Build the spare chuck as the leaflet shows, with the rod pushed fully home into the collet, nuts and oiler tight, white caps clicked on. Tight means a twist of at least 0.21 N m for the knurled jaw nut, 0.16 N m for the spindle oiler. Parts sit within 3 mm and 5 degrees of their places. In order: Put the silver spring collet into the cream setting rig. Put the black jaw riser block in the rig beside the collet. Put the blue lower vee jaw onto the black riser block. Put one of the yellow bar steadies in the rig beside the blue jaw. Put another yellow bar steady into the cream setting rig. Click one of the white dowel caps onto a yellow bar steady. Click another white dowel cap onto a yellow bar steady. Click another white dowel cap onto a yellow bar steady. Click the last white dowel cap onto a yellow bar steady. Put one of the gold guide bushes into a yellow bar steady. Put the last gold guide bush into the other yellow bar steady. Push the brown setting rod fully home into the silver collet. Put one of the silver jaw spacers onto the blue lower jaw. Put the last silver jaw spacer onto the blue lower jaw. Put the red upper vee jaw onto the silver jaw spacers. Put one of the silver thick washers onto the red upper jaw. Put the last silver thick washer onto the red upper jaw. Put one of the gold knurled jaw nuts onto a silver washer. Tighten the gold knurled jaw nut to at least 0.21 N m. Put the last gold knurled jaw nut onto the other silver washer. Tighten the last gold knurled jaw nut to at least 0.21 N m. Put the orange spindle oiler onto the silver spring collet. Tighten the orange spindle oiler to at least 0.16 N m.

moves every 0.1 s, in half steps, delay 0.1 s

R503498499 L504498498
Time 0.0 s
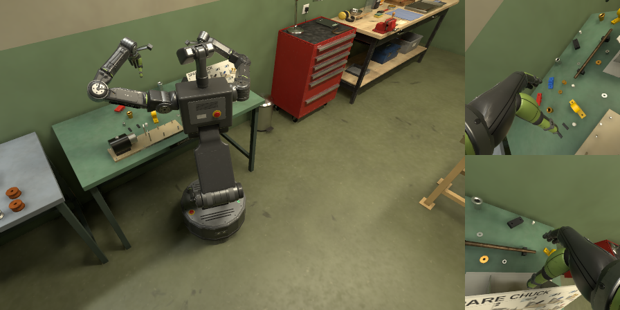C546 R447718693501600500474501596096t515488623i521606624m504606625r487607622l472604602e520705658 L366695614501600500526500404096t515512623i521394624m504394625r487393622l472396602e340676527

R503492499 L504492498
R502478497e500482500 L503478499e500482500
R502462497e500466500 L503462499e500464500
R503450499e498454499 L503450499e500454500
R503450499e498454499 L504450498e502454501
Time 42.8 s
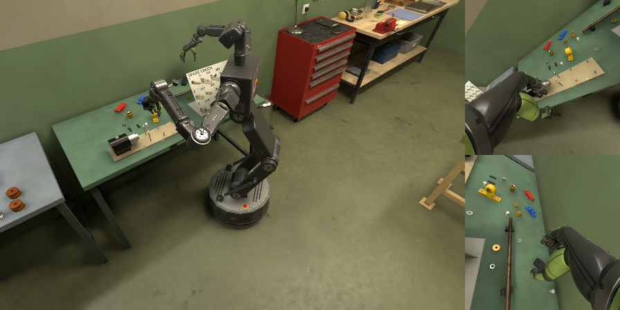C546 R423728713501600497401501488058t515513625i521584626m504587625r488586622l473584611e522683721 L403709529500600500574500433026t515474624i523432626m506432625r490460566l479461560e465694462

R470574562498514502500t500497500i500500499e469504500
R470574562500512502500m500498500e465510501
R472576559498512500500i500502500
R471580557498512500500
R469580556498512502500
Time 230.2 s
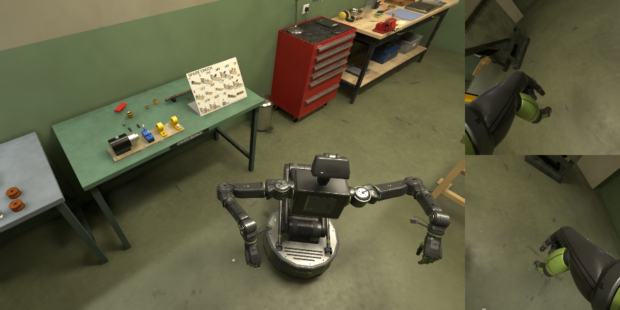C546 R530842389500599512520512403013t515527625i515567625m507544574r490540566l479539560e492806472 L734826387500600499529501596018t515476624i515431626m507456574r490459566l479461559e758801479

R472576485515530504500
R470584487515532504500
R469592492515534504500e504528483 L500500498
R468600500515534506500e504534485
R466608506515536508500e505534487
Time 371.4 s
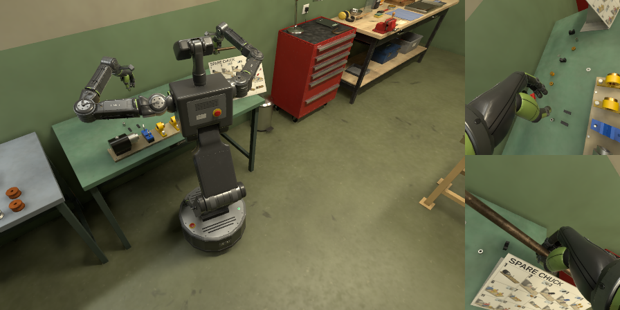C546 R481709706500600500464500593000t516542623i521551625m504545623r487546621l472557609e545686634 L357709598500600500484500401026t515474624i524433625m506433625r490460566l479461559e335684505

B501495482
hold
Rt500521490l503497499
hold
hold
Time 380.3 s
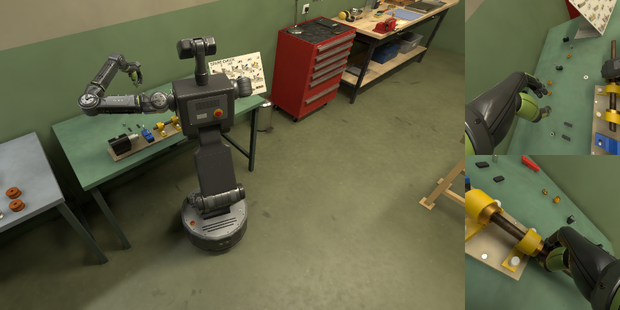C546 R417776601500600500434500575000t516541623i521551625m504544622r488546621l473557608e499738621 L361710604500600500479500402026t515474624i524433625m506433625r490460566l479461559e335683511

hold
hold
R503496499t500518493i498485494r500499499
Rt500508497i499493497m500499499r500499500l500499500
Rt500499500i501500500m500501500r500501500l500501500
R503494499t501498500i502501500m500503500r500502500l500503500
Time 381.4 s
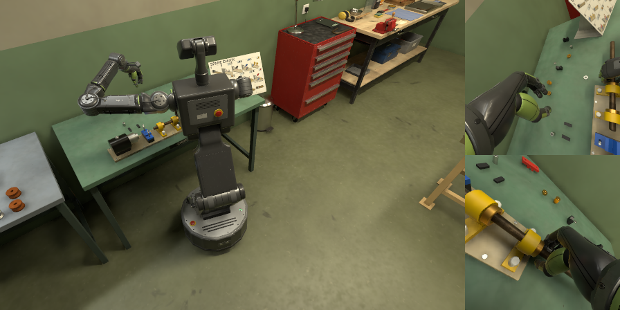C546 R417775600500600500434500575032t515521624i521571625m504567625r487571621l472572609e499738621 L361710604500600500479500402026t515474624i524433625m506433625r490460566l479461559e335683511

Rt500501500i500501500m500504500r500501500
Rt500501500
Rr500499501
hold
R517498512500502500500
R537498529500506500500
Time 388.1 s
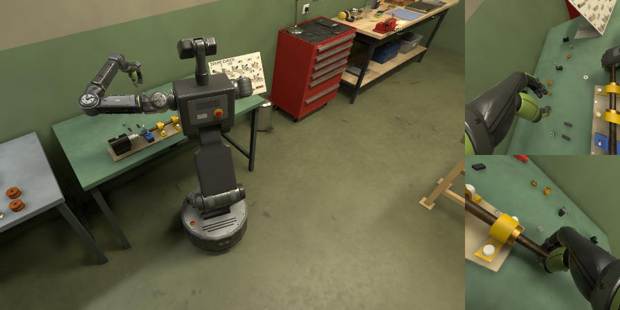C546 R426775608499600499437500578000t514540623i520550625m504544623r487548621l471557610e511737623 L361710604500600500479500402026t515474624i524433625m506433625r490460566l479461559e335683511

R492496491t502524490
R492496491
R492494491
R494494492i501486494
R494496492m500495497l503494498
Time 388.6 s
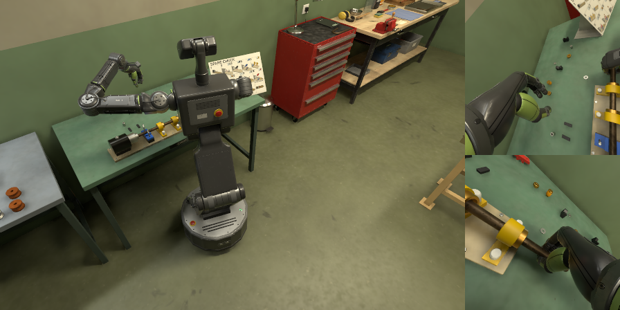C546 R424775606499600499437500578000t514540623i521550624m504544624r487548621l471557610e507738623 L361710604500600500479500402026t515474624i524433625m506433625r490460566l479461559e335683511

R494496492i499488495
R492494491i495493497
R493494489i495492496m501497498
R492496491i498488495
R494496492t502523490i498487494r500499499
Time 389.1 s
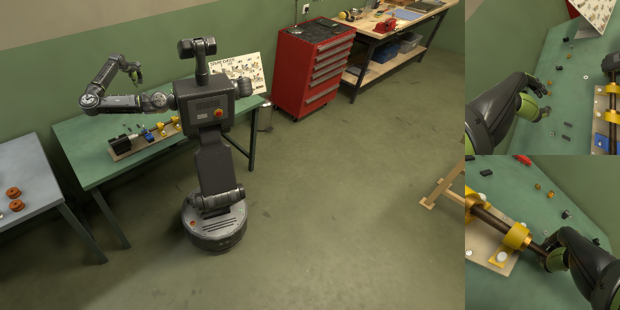C546 R421775605499600499438500578000t515541623i522550624m503544623r487548621l472557610e504739622 L361710604500600500479500402026t515474624i524433625m506433625r490460566l479461559e335683511

R494494492l503494498
R494494492
R492494491t502522490
R492494491r501500500e481494500
R492494491m502496497
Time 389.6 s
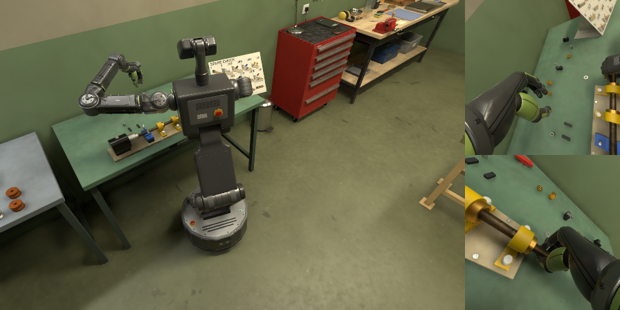C546 R419775603499600499438500578000t514541623i521550624m503544623r487548620l472558610e501738621 L361710604500600500479500402026t515474624i524433625m506433625r490460566l479461559e335683511

R494494492
R494494492
R494494492m499496498
R492494491
R492496491
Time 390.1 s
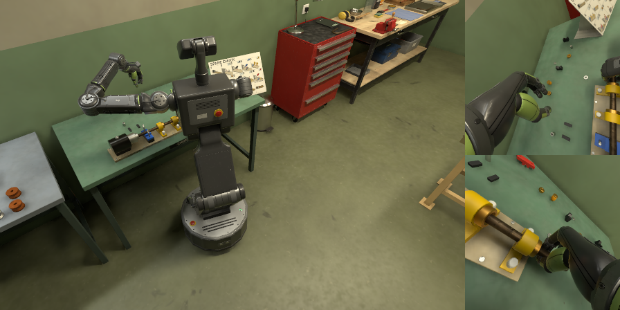C546 R416775601499600499437500578000t515540623i521550624m506544623r488548621l472557610e499739620 L361710604500600500479500402026t515474624i524433625m506433625r490460566l479461559e335683511

R494496492
R497494495t501522491
hold
R501494498
hold
Rl503494498
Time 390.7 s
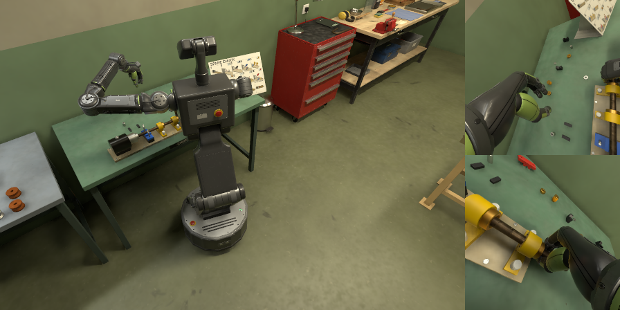C546 R415775600499600499438500578000t515540623i521550624m505544623r488548621l472558609e497739619 L361710604500600500479500402026t515474624i524433625m506433625r490460566l479461559e335683511

hold
R501494496503500499500t501520492i499489495l502495499
Rt500509497i500495498m500498499l501497499
Rt500499500i500501500m500501500r500501500l500501500
Rt500497500i500502500m500503500r500503500l500502500
Rt499496500i500504500m501505500r500504500l500504500
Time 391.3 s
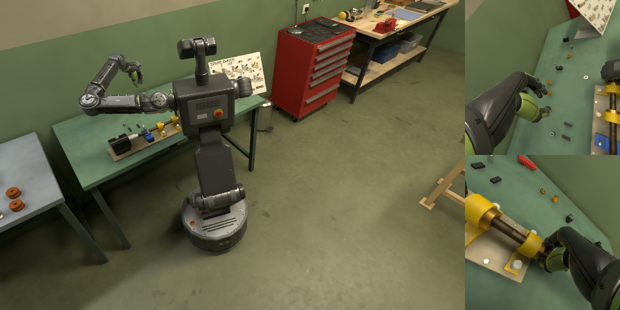C546 R415775600500600500437500578000t516538623i521552625m506545623r488550621l472560610e497739619 L361710604500600500479500402026t515474624i524433625m506433625r490460566l479461559e335683511

R503496499t499486500i500510499m501515501r500517500l500512500
Rt499477500i500519500m500525502r499523501l500514499
Rt500486501i500519500m499518501r500516500l501510499
Rt500495501i499516501m498513501r500509500l500506499
Ri499505501
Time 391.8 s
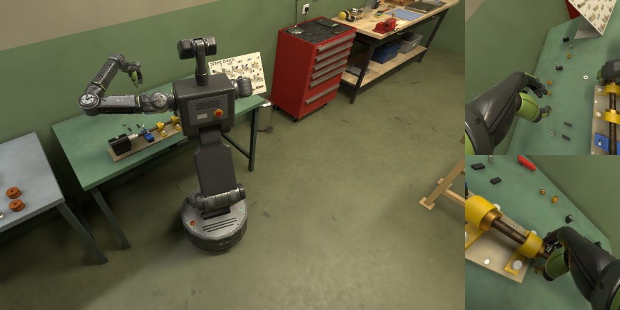C546 R415775600500600500438500578038t515519624i521574624m505570625r488572621l473575609e496739619 L361710604500600500479500402026t515474624i524433625m506433625r490460566l479461559e335683511

Ri500500501
R513498506i500497500
R526498517
R532498523i500499500
R534498526
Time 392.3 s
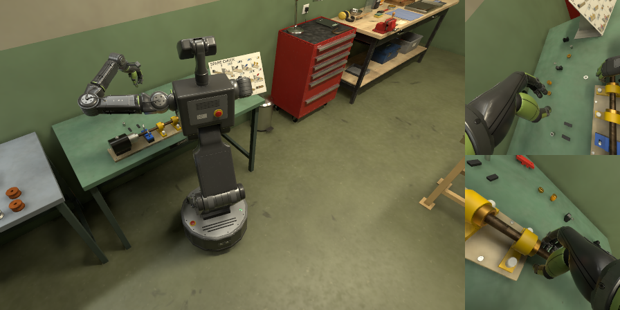C546 R419775603500600500438500578038t515520625i521573625m505573625r488574621l472576609e502738621 L361710604500600500479500402026t515474624i524433625m506433625r490460566l479461559e335683511

R524498516
hold
R503498499
Rt500506500i500495500m499495500r500496500l500494500
hold
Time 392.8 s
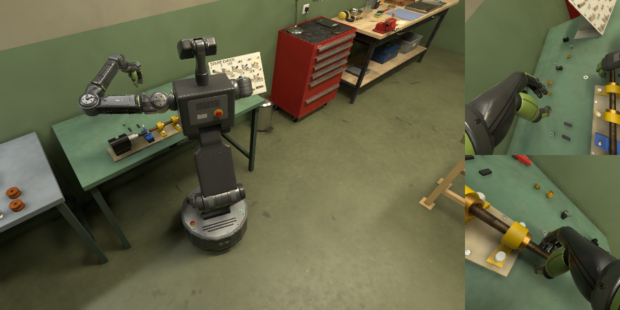C546 R422775605500600500438500578032t515523625i521571625m504571625r488572621l472573609e505738622 L361710604500600500479500402026t515474624i524433625m506433625r490460566l479461559e335683511

Rt500506500i500495500m500495500r500496500l500494500
Rt500505500i500495500m500495500r500496500l500495500
Rt500505500i500495500m500495500r500496500l500495500
Rt500505500i500495500m500495500r500496500l500495500
Rt500505500i500495500m500495500r500496500l500495500
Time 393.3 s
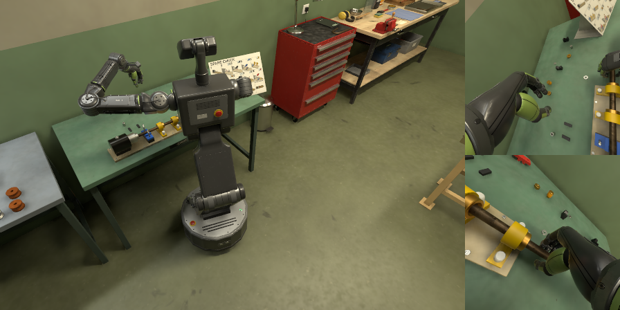C546 R422775605500600500438500578016t515531625i521563625m504563626r488566621l472565609e505738622 L361710604500600500479500402026t515474624i524433625m506433625r490460566l479461559e335683511

Rt500505500i500495500m500495500r500496500l500495500
Rt500505500i500495500m500494500r500496500l500496500
Rt500505500i500495500m500494500r500496500l500496500
Rt500505500i500495500m500494500r500496500l500496500
Rt500506500i500494500m500494500r500496500l500496500
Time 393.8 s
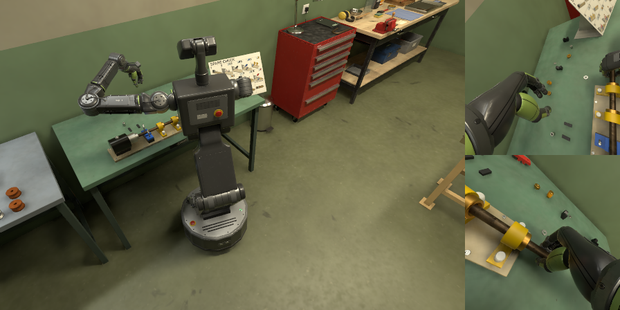C546 R422775605500600500438500578003t515537625i521556626m504555626r488560621l472558609e505738622 L361710604500600500479500402026t515474624i524433625m506433625r490460566l479461559e335683511

Rt500503499m500498500r500495500l500494500
Rt501514495i500493497m500498498r500490500l500494500
Rt503525488i499486493m501496496
Rt504531485i498483492m501494496
R503496499500500500500t503528486r501495497
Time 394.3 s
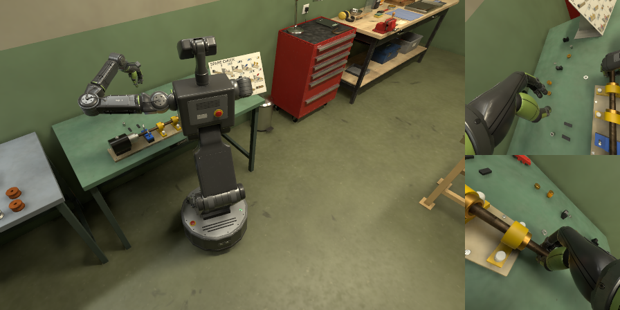C546 R422775605500600500438500578000t515543623i518554625m505549623r487552622l472551609e505738622 L361710604500600500479500402026t515474624i524433625m506433625r490460566l479461559e335683511

R501496498t503525488i500484493r501493497
R499496497r501494497
R496496494r501495498
R494496492
R493494489
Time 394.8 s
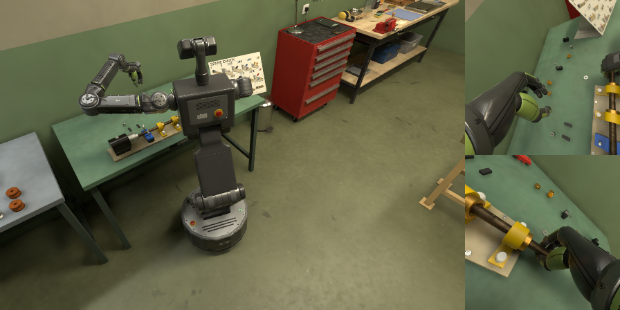C546 R421775605500600500438500578000t517543623i526552624m505548622r488550621l472551609e504738622 L361710604500600500479500402026t515474624i524433625m506433625r490460566l479461559e335683511

R493494489
R494496492
R494496492
R494494492499498502500e489494503
R494494492
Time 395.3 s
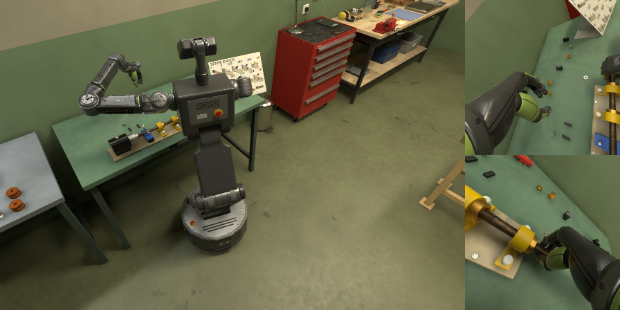C546 R419775603500600500438500578000t517544623i526552624m505548622r488550621l472551609e501738621 L361710604500600500479500402026t515474624i524433625m506433625r490460566l479461559e335683511

R492494491
R489494488t502524488i494484492r501496498
R488494486500498500500
R503496499t504523489
hold
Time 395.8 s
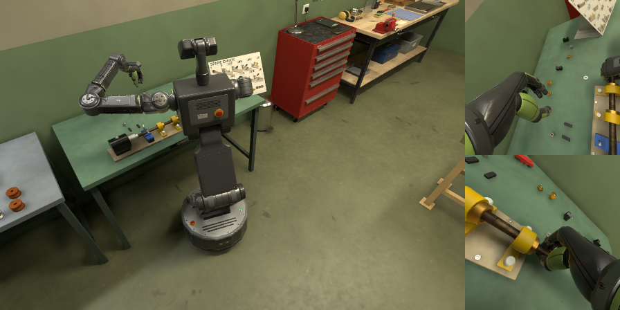C546 R419776603500600499437500578000t515544622i522552624m505548622r488549621l472551609e501739621 L361710604500600500479500402026t515474624i524433625m506433625r490460566l479461559e335683511

Ri498485493
hold
hold
Rt506523489
R503492499t504514494i501490496m500498499r500498499
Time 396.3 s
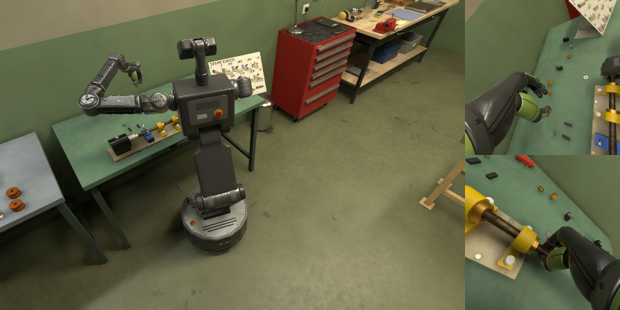C546 R419776602500600500437500578000t514544622i518553624m505548622r488549621l472551609e501738621 L361710604500600500479500402026t515474624i524433625m506433625r490460566l479461559e335683511

Rt500502499i501498499m500499500r500499500
Rt500498500i500501500m500502500r500502500l500502500
Rt500497500i499503500m500504500r500504500l500504500
Rt499492500i499508500m500506499r500511500l500510500
Rt499481501i501515500m500518503r499524501l500519500
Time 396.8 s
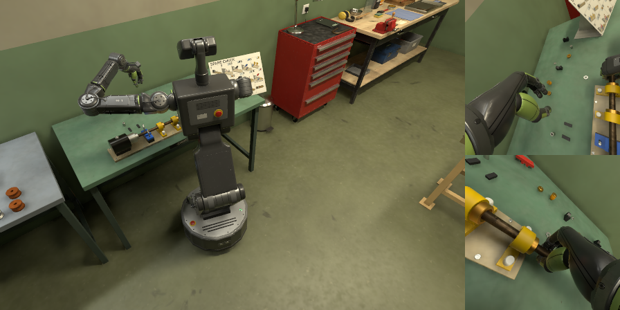C546 R419775602500600500437500578001t515539623i518557624m505552622r488555621l472556609e501738621 L361710604500600500479500402026t515474624i524433625m506433625r490460566l479461559e335683511

Rt500480501i501513501m500516502r500519500
R504500499t501488501i501509501r500510500l501511500
Rt501497501i502503501m500507501r500500499
Rt500501500i502501500
Rt500501500r500499500l500501500
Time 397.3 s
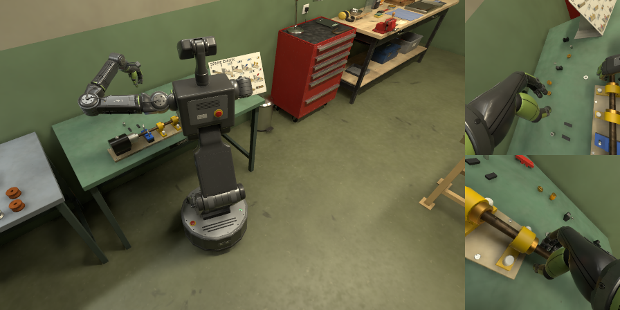C546 R419775603500600500437500578034t515522624i521571625m504571625r488572621l473573609e501738621 L361710604500600500479500402026t515474624i524433625m506433625r490460566l479461559e335683511

R503498499
R503486499
R504456501
R506430502
R510418503
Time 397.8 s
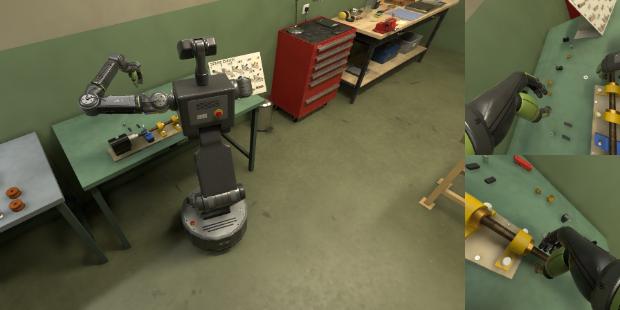C546 R419767603500600500437500578034t515522624i521571625m504571625r488572622l472574609e499736623 L361710604500600500479500402026t515474624i524433625m506433625r490460566l479461559e335683511

R522416509e494454530
R549426524500498500500e530426550
R572436536500496500500e569416558
R585442543498496499500e588436541
R589444544498496499500e596458523
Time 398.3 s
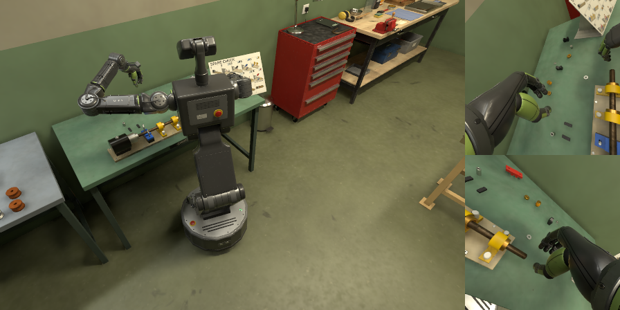C546 R433748611500600500436500577034t515522624i521571625m504571625r488572622l472574609e511719634 L361710604500600500479500402026t515474624i524433625m506433625r490460566l479461559e335683511

R586446545500496500500e601464512
R586448545500496500500
R587448543500496500500
R589448544501496498500
R590450546501496498500
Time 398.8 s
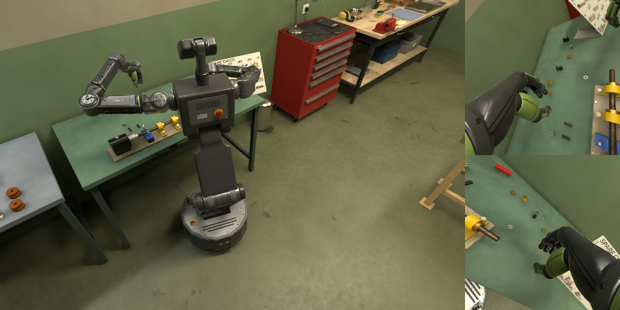C546 R459732624500600500432500574034t515522624i521571625m504571625r488572622l472574609e541709633 L361710604500600500479500402026t515474624i524433625m506433625r490460566l479461559e335683511

R590452546500494500500
R590454546
R592456547500496500500
R592458547500496500500
R592460547500496500500
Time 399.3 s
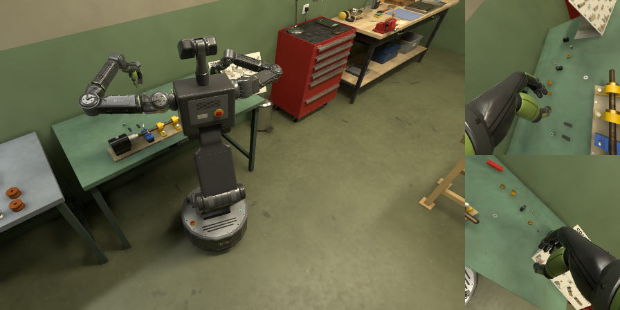C546 R482721636500600500430500571034t515522624i521571625m504571625r488572622l472574609e570700618 L361710604500600500479500402026t515474624i524433625m506433625r490460566l479461559e335683511

R592462547500496500500
R592462547500496500500
R592462547500494500500
R584464544
R572470536500496500500
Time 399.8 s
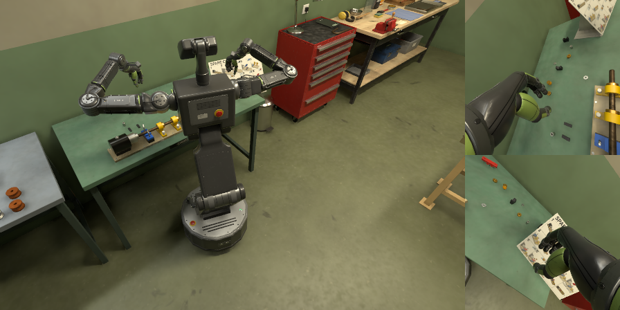C546 R506711650500600500427500568034t515522624i521571625m504571625r488572622l472574609e585693601 L361710604500600500479500402026t515474624i524433625m506433625r490460566l479461559e335683511

R551478523
R524488510
R506496502
R501498498
hold
hold
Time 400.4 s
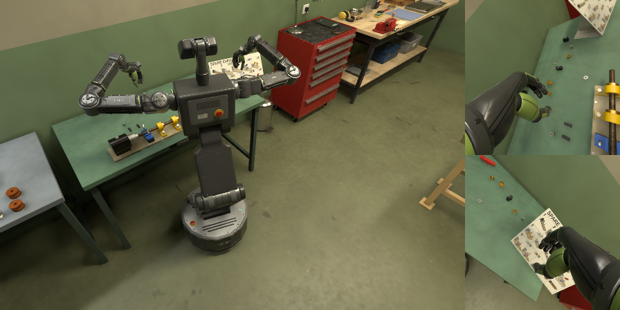C546 R513709653500600500426500567034t515522624i521571625m504571625r488572622l472574609e587692598 L361710604500600500479500402026t515474624i524433625m506433625r490460566l479461559e335683511

hold
R501500496
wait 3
R501500498 Li500499500
Lt500506501i499491502m500507495
Lt500519502i497479502m499518481
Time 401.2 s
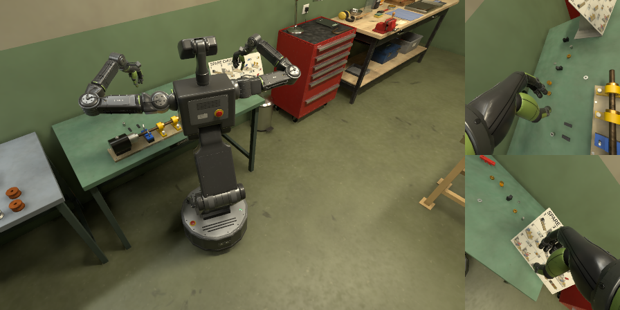C546 R513709653500600500426500567034t515522624i521571625m504571625r488572622l472574609e587692597 L361710604500600500479500402028t515475625i524430626m506435624r490460566l479461559e335683511

Lt501527501i494470500m499521465
Lt501528498i494475497m500513462
Lt500521497i494483496m501504472
hold
Li499497499m501501494
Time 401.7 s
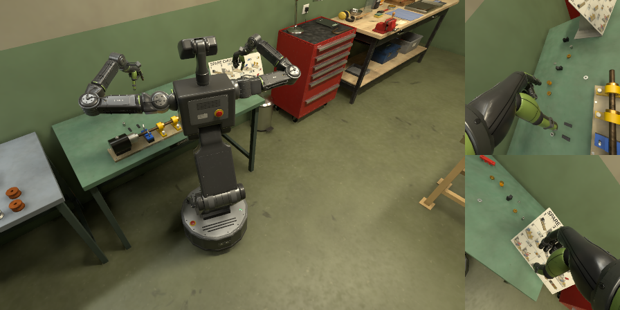C546 R513709653500600500426500567034t515522624i521571625m504571625r488572622l472574609e587692597 L361710604500600500479500402071t515511623i515394624m506455577r490460566l479461559e335683511

hold
L495508496500504500500t500489501i500509502
L475530494500512500500t500483501i500517501
L454554491500522500500t500485501i500515501
L442570490500528500500t500487500i500511500
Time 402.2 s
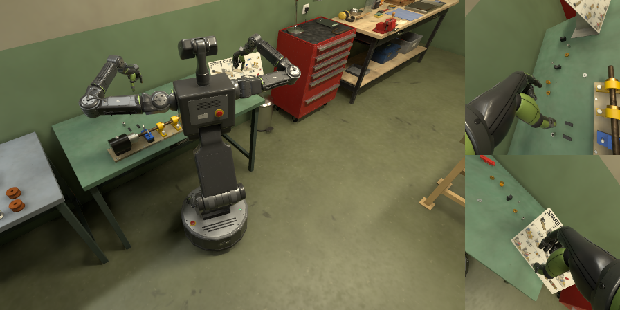C546 R513709653500600500426500567034t515522624i521571625m504571625r488572622l472574609e587692597 L356716603500600500471500404048t515497624i515410625m507456575r490460566l479461559e335686509

L436578490502530501500t500486500i500512500
L436582490502530501500t500486500i500512500
L438582490500530500500t500495500i500507500
L442584491500530500500t500496500i500504500m500500499r500500499
R501498498 L444586492502528501500t500501500m499500500r500500499
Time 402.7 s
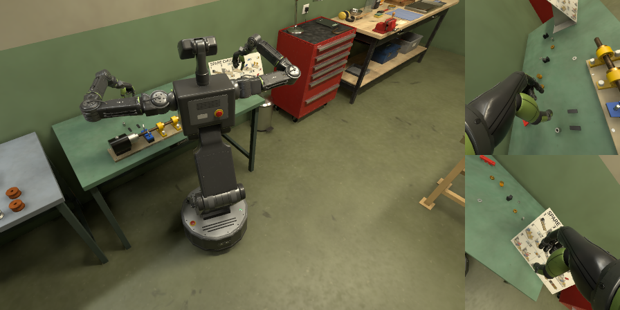C546 R513709653500600500426500567034t515522624i521571625m504571625r488572622l472574609e587692597 L339740601500600499445500416027t515482624i515424626m507456574r490460566l479461559e335689509

L446586493502526501500t500497500i500503500r500501500
L446586493502526501500t500494499i500508499m500500499r500500499
L446588493502526501500t500498500i500501500m501500500r500500501
Re498500499 L449582494501526503500e495518559
Re498500499 L459568495501522503500m500500501e497526554
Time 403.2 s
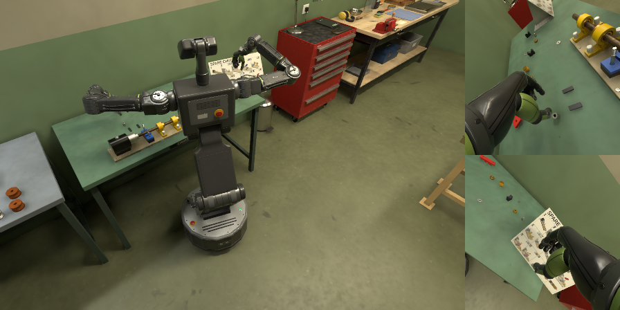C546 R512709653500600500426500567034t515522624i521571625m504571625r488572622l472574609e587692598 L323764599500600500426500432022t515479624i515427625m507457574r490460566l479461559e333690522

L472548495502514501500
L488520498502506501500
L499502497
hold
hold
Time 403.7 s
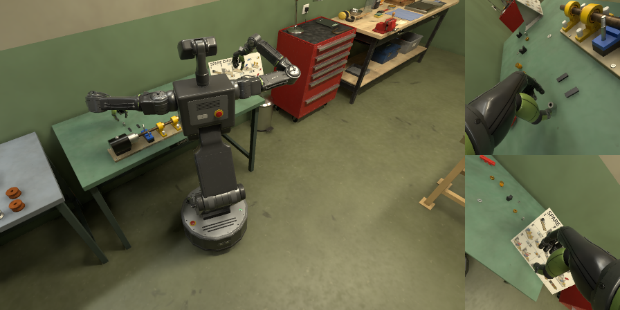C546 R513709653500600500426500567034t515522624i521571625m504571625r488572622l472574609e587692597 L320771598500600500422500437023t515480624i515426625m506457574r490460567l479461559e333693527

hold
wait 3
L502496501
hold
hold
hold
